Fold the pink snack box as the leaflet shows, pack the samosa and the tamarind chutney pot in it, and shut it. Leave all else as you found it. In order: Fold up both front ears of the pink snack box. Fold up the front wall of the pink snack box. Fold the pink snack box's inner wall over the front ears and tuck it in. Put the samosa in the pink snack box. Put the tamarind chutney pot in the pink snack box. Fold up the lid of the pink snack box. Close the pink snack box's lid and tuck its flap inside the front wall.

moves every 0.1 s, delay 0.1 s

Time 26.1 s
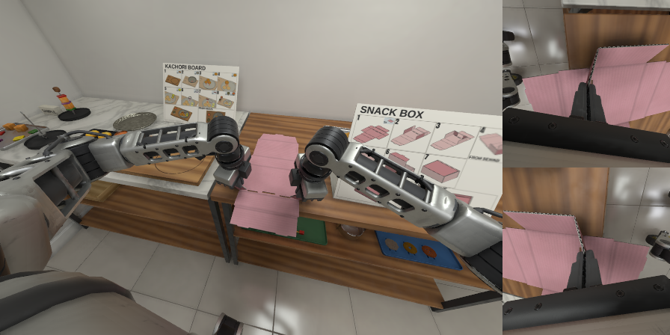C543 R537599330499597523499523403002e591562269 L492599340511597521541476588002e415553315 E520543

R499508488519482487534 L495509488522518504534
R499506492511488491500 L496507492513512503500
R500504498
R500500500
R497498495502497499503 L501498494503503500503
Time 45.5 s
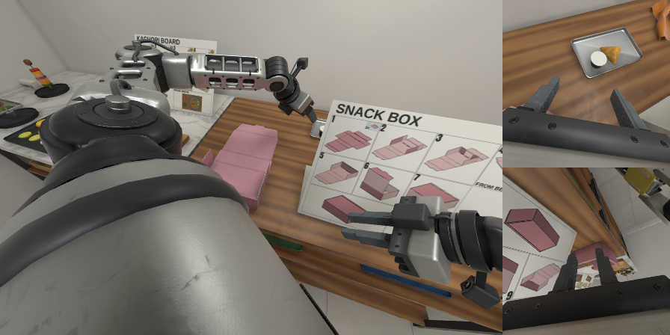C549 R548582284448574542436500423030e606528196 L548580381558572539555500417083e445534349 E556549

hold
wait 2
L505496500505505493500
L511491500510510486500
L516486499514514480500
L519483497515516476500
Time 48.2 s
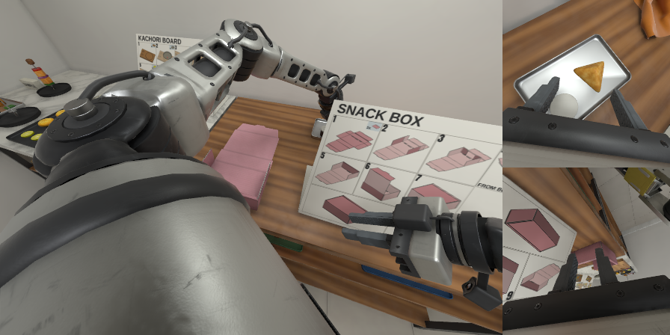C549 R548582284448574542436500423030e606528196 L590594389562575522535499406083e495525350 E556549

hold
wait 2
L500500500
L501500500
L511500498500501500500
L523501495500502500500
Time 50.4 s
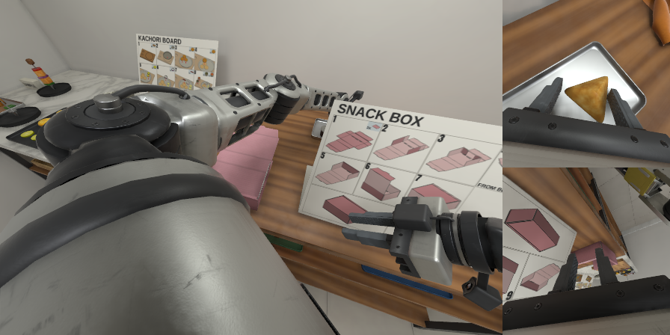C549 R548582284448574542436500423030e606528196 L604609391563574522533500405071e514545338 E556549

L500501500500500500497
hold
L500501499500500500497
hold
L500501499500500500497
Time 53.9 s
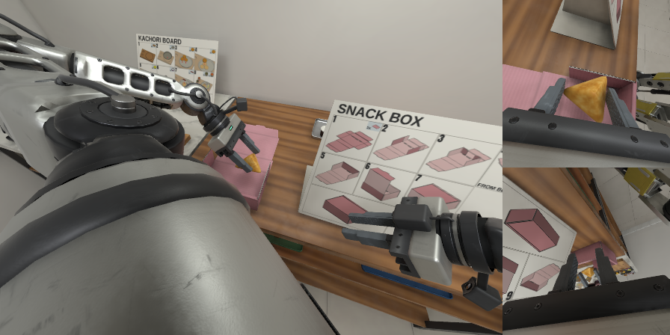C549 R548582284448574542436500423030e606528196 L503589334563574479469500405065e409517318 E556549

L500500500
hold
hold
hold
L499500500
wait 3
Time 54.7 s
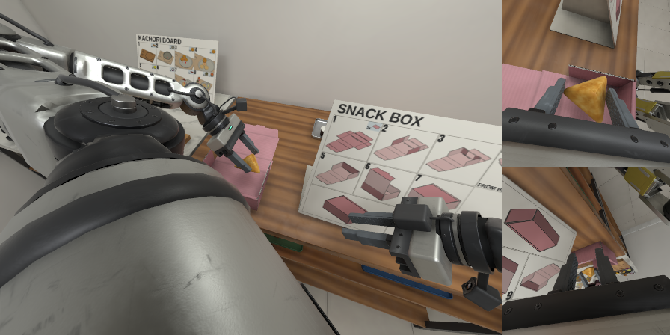C549 R548582284448574542436500423030e606528196 L502589334563574479468500405065e408517318 E556549

L500507500
L500516499
L500522499
L500524499
L499525499
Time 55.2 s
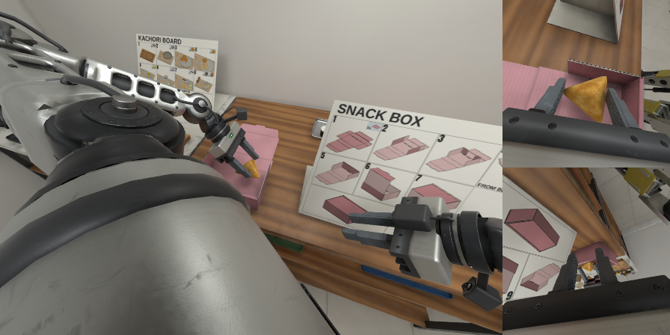C549 R548582284448574542436500423030e606528196 L502597334563574479468500405065e411519322 E556549

L499525499
L500522499
L500518499
L500512500
L500508500500500500511
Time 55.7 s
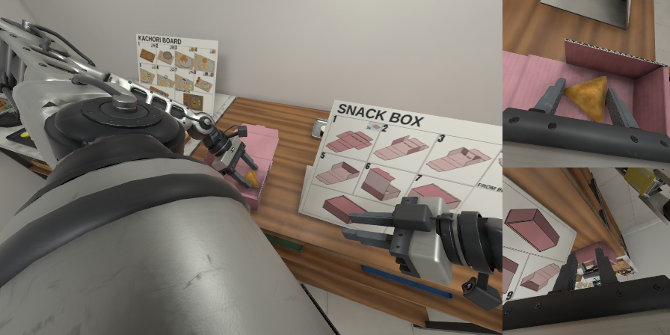C549 R548582284448574542436500423030e606528196 L502608333563574479468500405065e414522327 E556549

hold
hold
hold
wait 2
L500493500
L499485500
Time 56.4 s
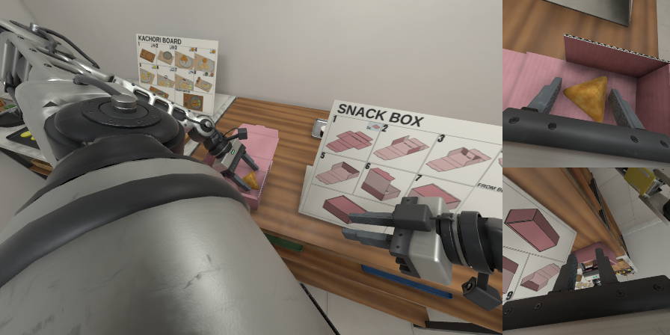C549 R548582284448574542436500423030e606528196 L502608333563574479468500405076e414522327 E556549

L498477500
L496471501e487493481
L492468503
L494469505
L511475514502497500500
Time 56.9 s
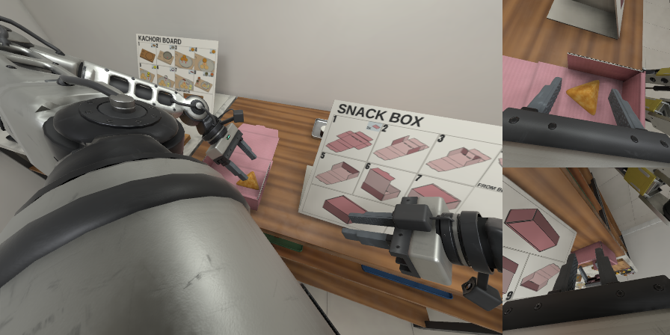C549 R548582284448574542436500423030e606528196 L500593335563575479469500405076e408518318 E556549

L532482526504495501497
L544487532504493502500
L548490534504492502500
L549493534504491502500
L549496534504491503500
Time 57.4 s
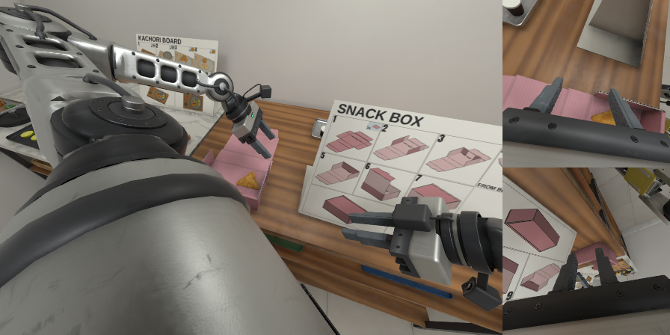C549 R548582284448574542436500423030e606528196 L521586350562578492480506402073e421521335 E556549

L549499534504491504500
L549502535503491504497
L549505535502490503500
L549507535502489502500e549523521
L548508536501489501500e552518517
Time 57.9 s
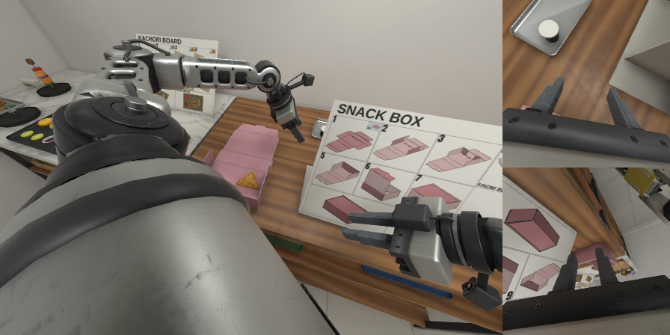C549 R548582284449574542436500423030e606528196 L548588368558581505497509400070e446536349 E556549

L547508537500488499497
L544508537498488496500
L540506536497487493500
L532503531497488492500
L523500525497491492500
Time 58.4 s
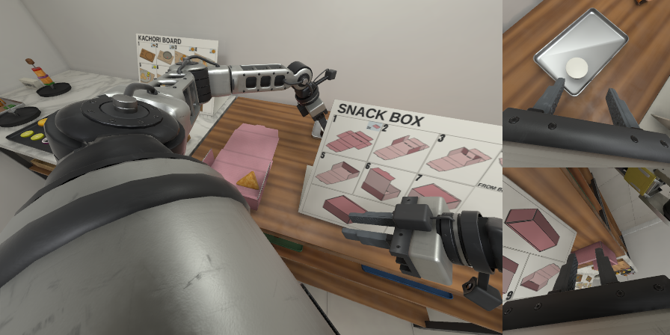C549 R548582284448574542436500423030e606528196 L570590386562577514520503402067e469543353 E556549

L511500515498495495500
L503501506500498498500
hold
hold
L504507501
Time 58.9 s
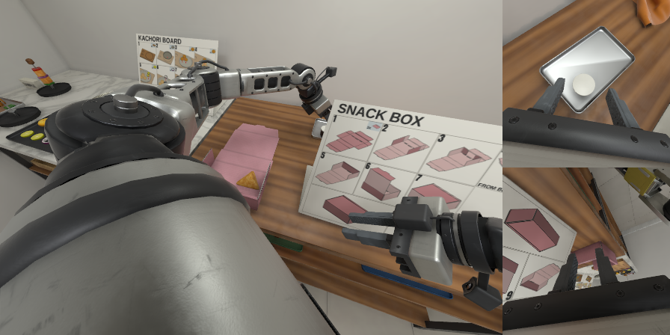C549 R548582284448574542436500423030e606528196 L574590390565574516524500403067e472544353 E556549

L508515502
L512521503
L513522504500500500497
L512521503
L509519503500500500497
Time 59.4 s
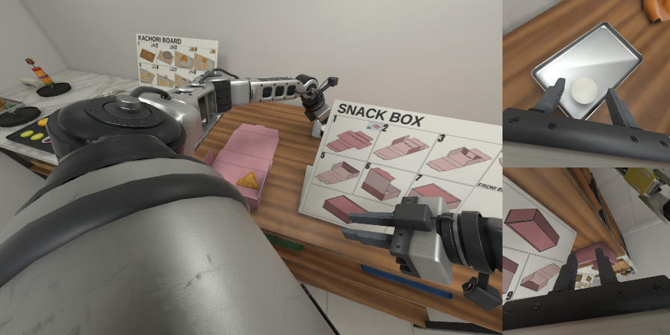C549 R548582284448574542436500423030e606528196 L579600391565575516524500403064e480549351 E556549

L505514502500500500497
L501508500500500500497
L500504500501499500497
L500502500501500500497
L500501500500500500497
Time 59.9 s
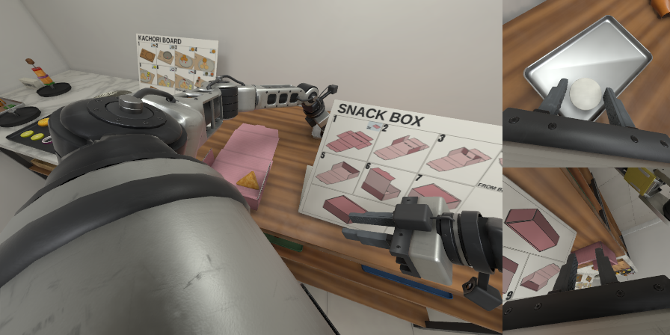C549 R548582284448574542436500423030e606528196 L581605392565574516524501403057e482551350 E556549

L500501500499500500497
L500500500500500500497
L500500500500500500497
L500500500500500500497
L500500500500500500497
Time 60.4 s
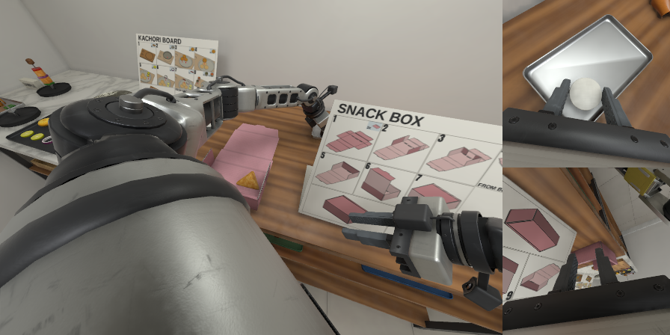C549 R548582284448574542436500423030e606528196 L581605392565575516524500403049e482551350 E556549

L500500500500500500497
hold
L500499500500500500497
L500495500
L500489500
L500482500
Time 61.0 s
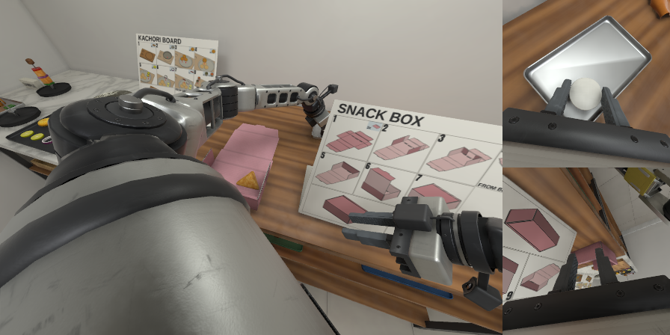C549 R548582284448574542436500423030e606528196 L581603392565575516524500403048e482550350 E556549

L500476500
L500471500
L497471499
L484480491499503499500
L468491483498506499500
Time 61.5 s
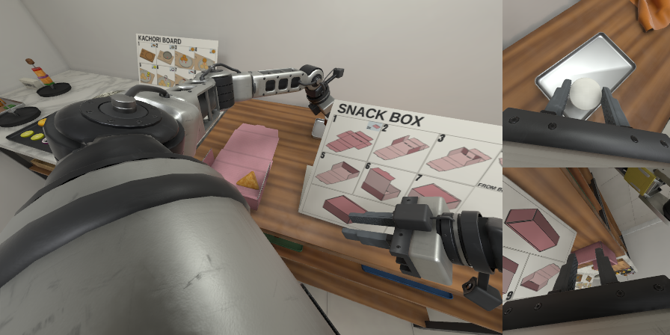C549 R548582284448574542436500423030e606528196 L578590390565574515523499403048e476545352 E556549

L453497477497509499500
L446497473496511498500
L443496471495513497500
L442495471494514497500
L441495472494514498500
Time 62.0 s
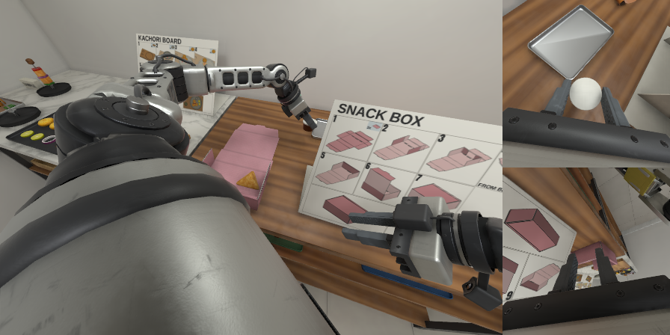C549 R548582284448574542436500423030e606528196 L550587377569572496503492400048e447538349 E556549

L441495473494514498500
L442496473495513497500
L442496473497512497500
L441497473499511499500e466468473
L441497472501509499500e468471469
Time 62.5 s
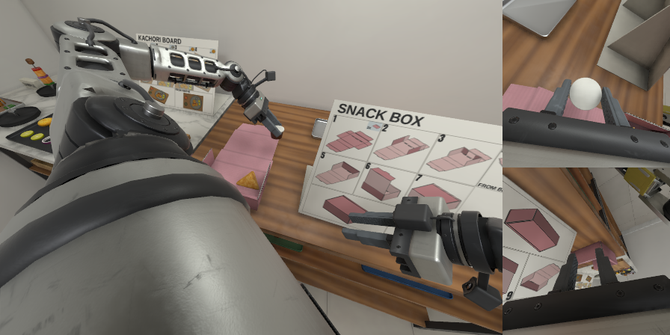C549 R548582284448574542436500423030e606528196 L518585363568569477481486403048e425521338 E556549

L442498472503506500500e469471464
L442500471504504501500e470473459
L446500472506502501500
L450501473507500502500
L459501477507499503500
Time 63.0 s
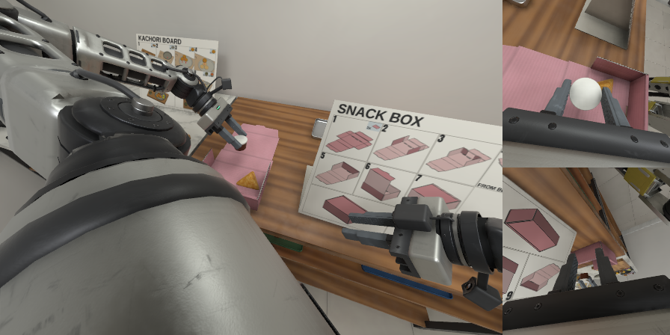C549 R548582284448574542436500423030e606528196 L489585348566572480475495403048e410507316 E556549

L470501483505499502500
L483501491503499501500
hold
hold
hold
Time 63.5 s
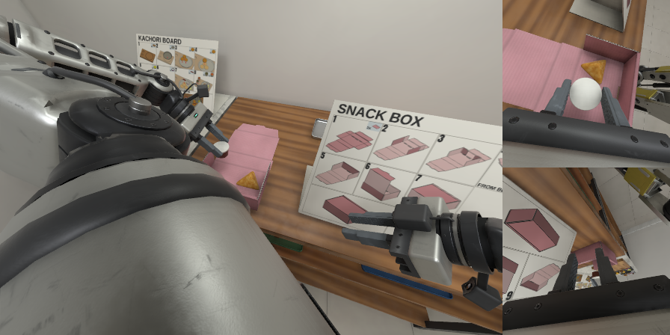C549 R548582284448574542436500423030e606528196 L481585344565574485477500403048e406504306 E556549

hold
L499507499
L499515497
L498521495
L498524495
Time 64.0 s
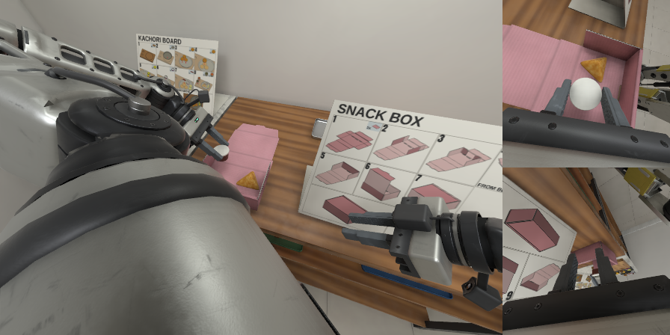C549 R548582284448574542436500423030e606528196 L480591342565574485477500403048e406506308 E556549

L499525496
L499525498
L499522500
L500518500
L500513500
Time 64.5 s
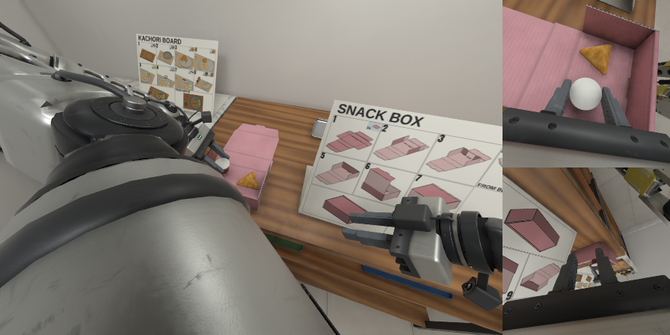C549 R548582284448574542436500423030e606528196 L480603341565574485477500403048e407512314 E556549

L500508500500500501511
hold
L500501500500500500500
hold
hold
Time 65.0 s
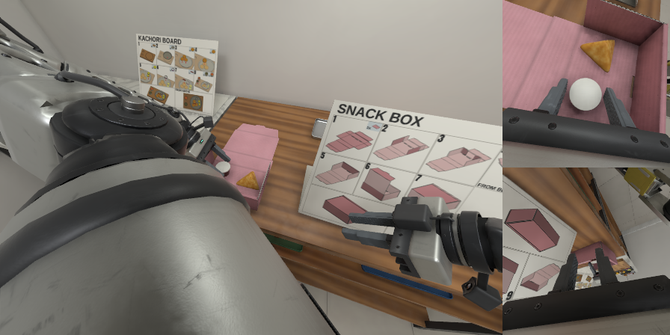C549 R548582284448574542436500423030e606528196 L480605341565574484477500403059e407513315 E556549

hold
L500491500
L500480501
L499472506
L498469513
L497469519
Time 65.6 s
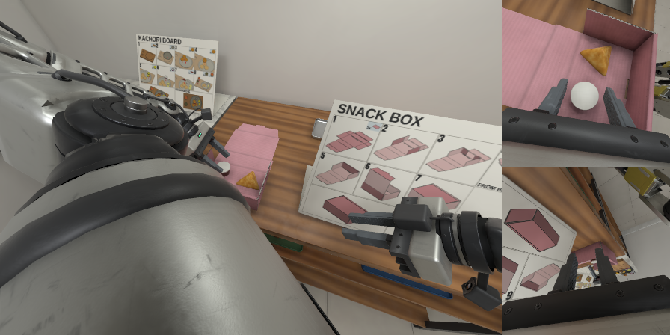C549 R548582284448574542436500423030e606528196 L480596343565575485477500403059e407508311 E556549

L497470521
L497475518
L498481514
L499489508
hold
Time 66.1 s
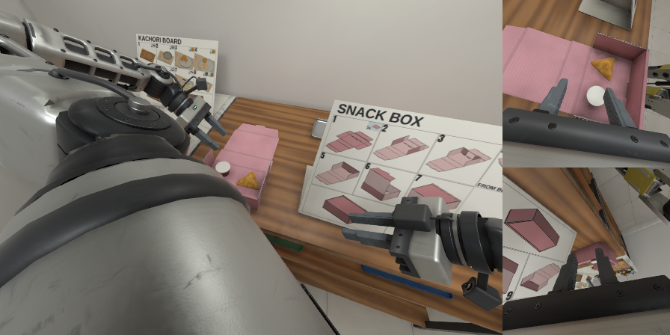C549 R548582284448574542436500423030e606528196 L478583352565575485477500403059e407505310 E556549

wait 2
L501500500
L502500500 B499500502
R499500501 L503500500500501500500 B499500504
R498500502500499500500 L502500500 B500500507
R498500502 L503500501500501500500 B500500509
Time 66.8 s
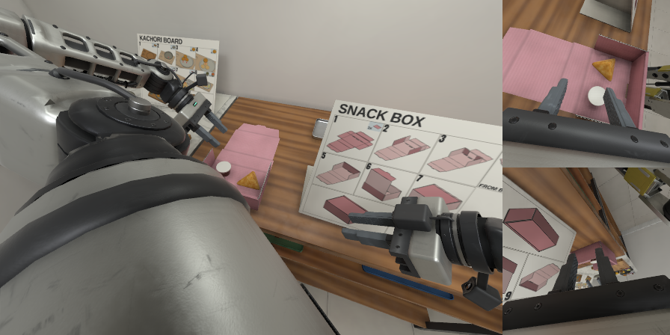C549 R548582284448574542436500423030e606528197 L479582352565574484476500403059e407505310 E556549

R498500502500499500500 L506501501500501500500 B500500511
R498500502500499500500 L507500501500502500500 B500500512
R498500502500499500500 L509500501500502500500 B500500514
R499500502500499500500 L511500501500502500500 B500500517
R498500501 L512500500500502500500 B500500518
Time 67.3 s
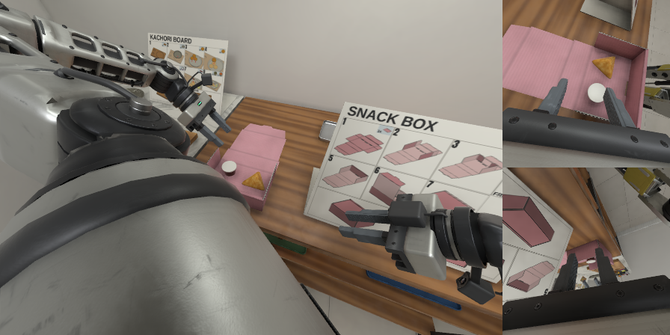C549 R547582285447574541438500422030e606528199 L483583353564574482473500404059e408506313 E556549

R498500501500499500500 L513500501500503500500 B500500519
R498500501 L515500501500504500500 B500500521
R499500502 L516500501500504500500 B500500522
R499500502 L517500500500504500500 B500500523
R499500501500499500500 L519500500500504500500 B500500523
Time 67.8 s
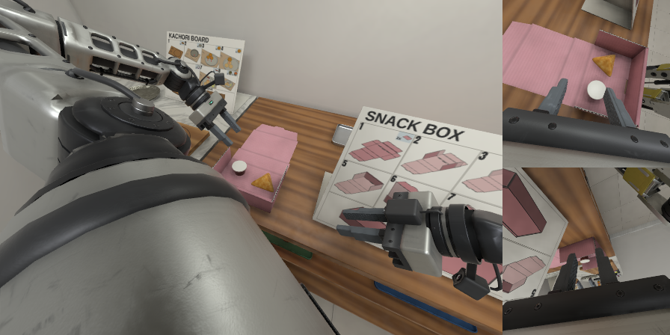C549 R546582286447574541439500421030e606529200 L491582353563574478467500406059e411508319 E556549

L520500500500504500500 B500500524
L520500499500504500500 B500500524
L520500499500505500500 B500500524
L520500499500505500500 B500500524
L521500499500504500500 B500500524
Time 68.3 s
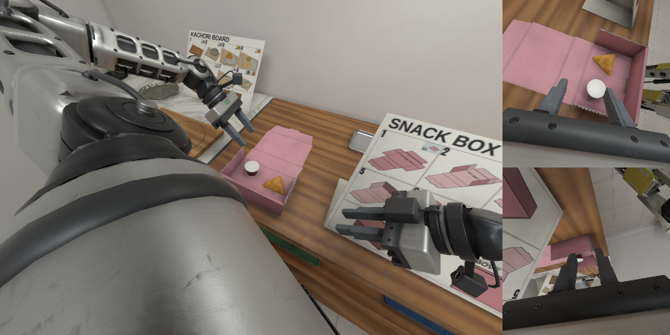C549 R546582286447574540440500420030e606529201 L501582353561575473459500409059e416512327 E556549

L520500498500504500500 B500500523
L520500497500505499500 B500500522
L520500497500505499500 B500500521
R501500499 L519500497500504500500 B500500520
R501500499500501500500 L518500497500504500500 B500500519
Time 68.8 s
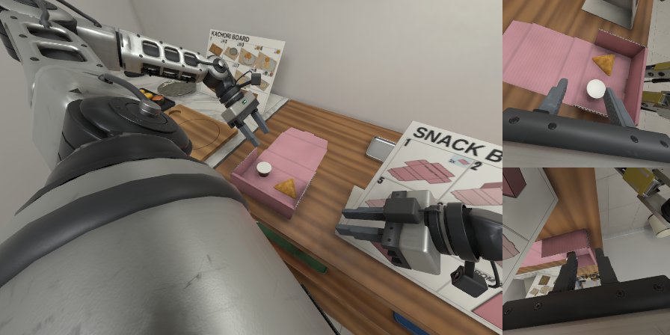C549 R546582286447574540440500420030e606529200 L512583351559574467452500412059e422517334 E556549

R501500499 L517500497500504500500 B500500517
R502500499 L516500497500504500500 B500500515
R502500499 L515500497500503500500 B500500514
R502500498500501500500 L513500497500503500500 B500500512
L512499498500502500500 B500500510
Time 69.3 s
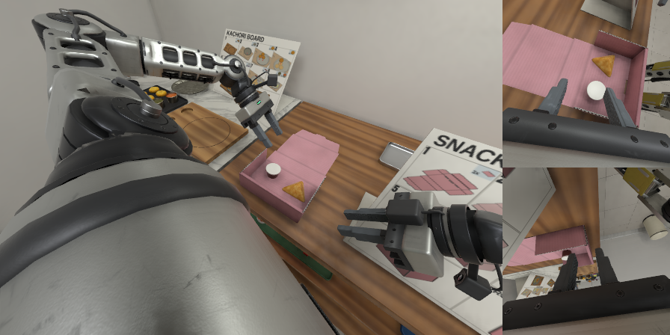C549 R547582285447574541439500421030e606529199 L521583350556574463446500416059e427523340 E556549

R502500498500501500500 L510500498500502500500 B500500508
R502500498500501500500 L509500498500502500500 B500500506
R502500498 L507500498501502500500
R502500498500501500500 L506500498
R502500498 L505500498500501500500
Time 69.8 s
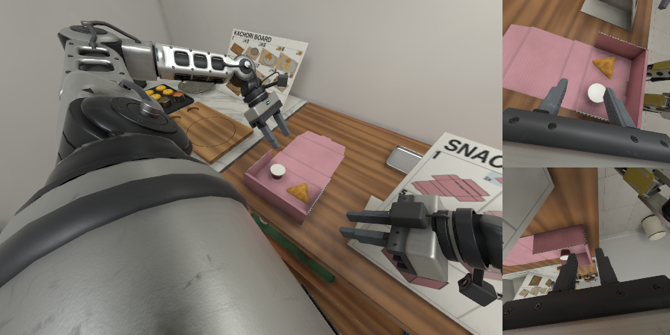C549 R548582284448574542437500422030e606529196 L525583348555575462443500418059e431526342 E556549

R502500499500501500500
R501500499 L501500500
hold
hold
L502501501491495503500
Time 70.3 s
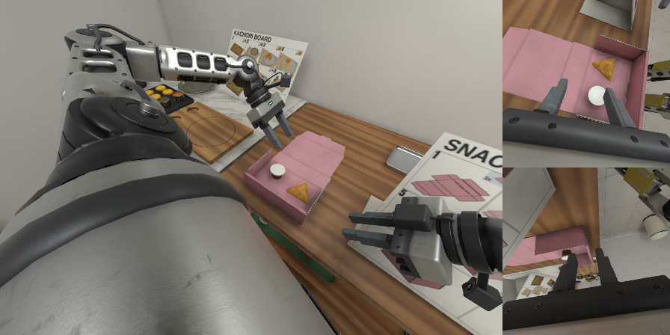C549 R548582284448574542436500423030e606529196 L527583348554575461442500418059e431527343 E556549

L504501502481489506500
L506501503473484510500
L507501503468480513500
L508500504466478514500
L508499504466478515500
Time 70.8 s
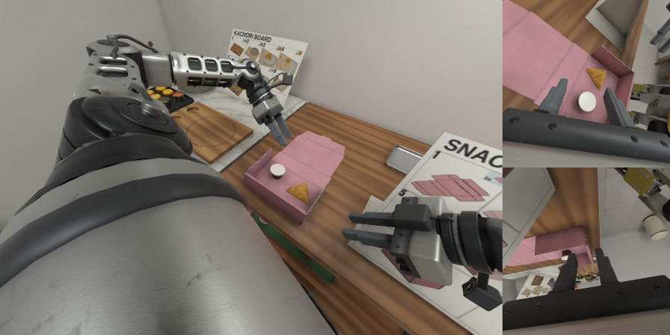C549 R548582284448574542436500423030e606528196 L529583349555563446469456416059e438533346 E556549

L508499504467478516500
L508499504467478517500
L508498505467478517500
R500500500501499499500 L508498506467479517500
R498502501505494493500 L507498507467479517500
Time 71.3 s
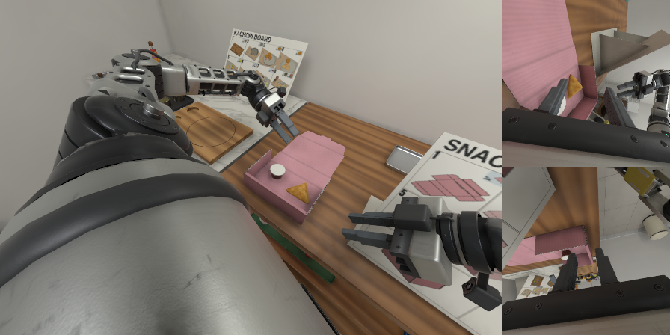C549 R548582284448574542437500423030e606528196 L534582352563544436518412457059e442538348 E556549

R496503501511488486500 L508497507467479518500
R494505502516482478500 L507497507467479518500
R493506503519479474500 L507498508467479517500
R491505505520477472500e497486514 L506499509467479517500
R489505506520476471503 L506499510466479517497
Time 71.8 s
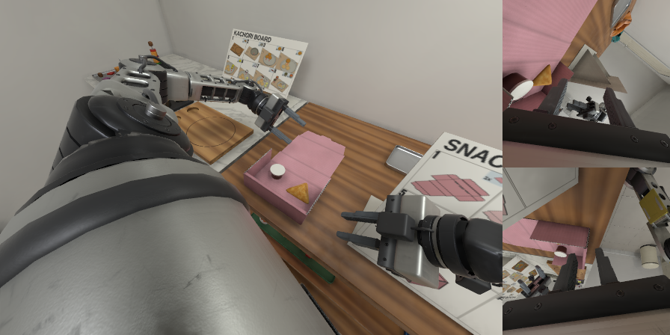C549 R545584285462579549468538413030e605524201 L538581356576528441551418527059e442539348 E556549

R486505508520476471500 L506499510465479516500
R483505511521477472500 L506500511465480515500
R480504517524478473500 L505500512465480514500
R478503522525478475500 L504502512465480514500
R480501523524475477500 L503503513464480513500
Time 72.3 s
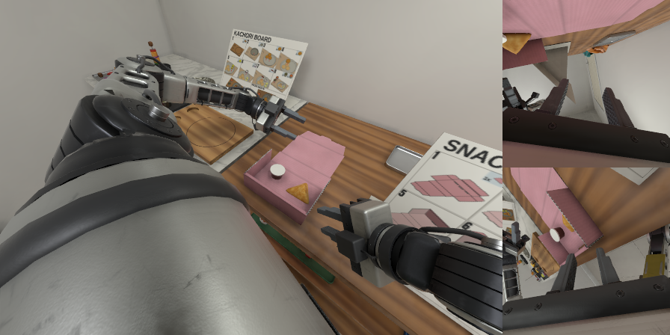C549 R536587291478571567532570436033e602529213 L541581362588519457547472584056e440538347 E556549

R484501521522472477500 L502503514463480511500
R488501517521470478500 L501504515463480510500
R490501514520469478500 L500506516463481509500
R492501511519469478500 L500508516463481507500
R492501510518469479500 L499509517462480506500
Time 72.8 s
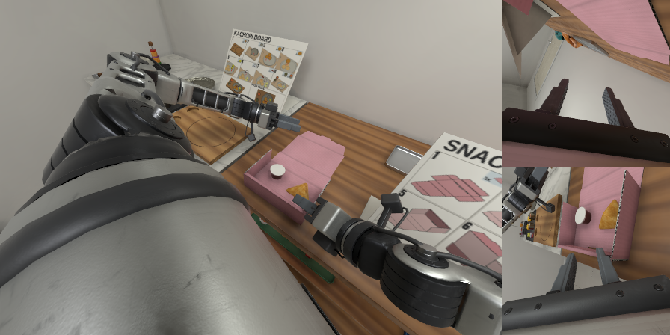C549 R529588301465554576580559495033e600529218 L541583370597516480512542590056e438537346 E556549

R493501508518468480500 L497510518462480505500
R494501507519468480500 L496512519462481503500
R494502505519469481500 L495513520463482502500
R494502504517471483503 L494514520466483501500
R496501503514476487500 L494513516472486500500
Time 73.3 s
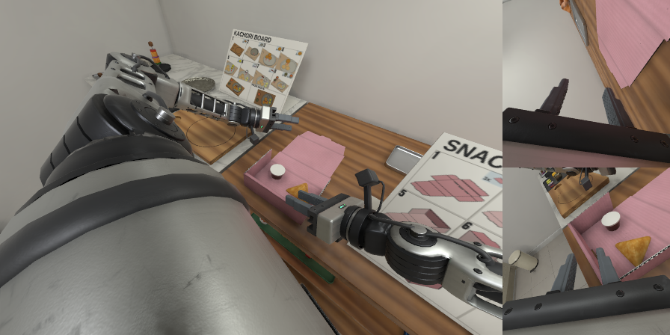C549 R525589305441547565579518559035e599528221 L540590380598518503482590540056e437537345 E556549

R497501503511482490500 L495510512479489499500
R498501501506491495500 L497505508489494499500
L499502503497498500500
R500500500500500500500 L500500500
hold
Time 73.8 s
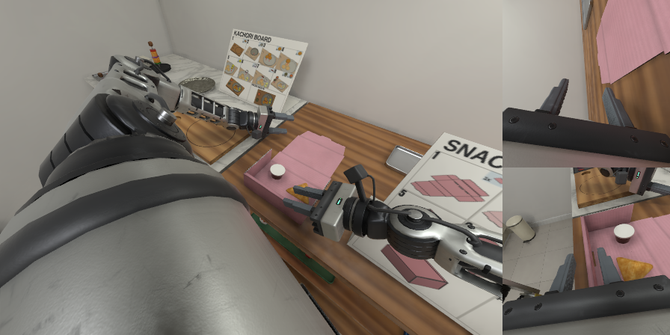C549 R524589306433547558565500576036e598530222 L538593384597519511479597513056e438538346 E556549

hold
hold
hold
L501500501
hold
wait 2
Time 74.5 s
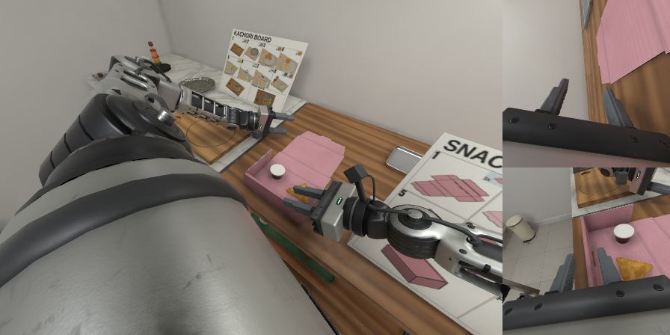C549 R524589306433547558565500576036e598530222 L538593385597519511479597513056e438538346 E556549

R500506500500500500496
R500513500500500500492
R499518500
R499519500500500500497
R499517500
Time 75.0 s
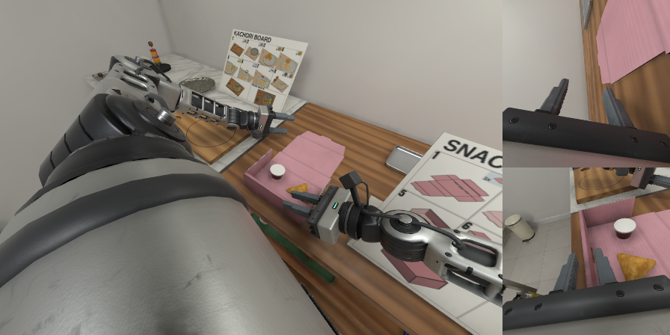C549 R524596306433547558565500576025e598536222 L538593385597519511479597513056e438538346 E556549

R500513500500500500483
R500507500
R501505499 L500500500
hold
R500505499499500500497
R500505498502500498505
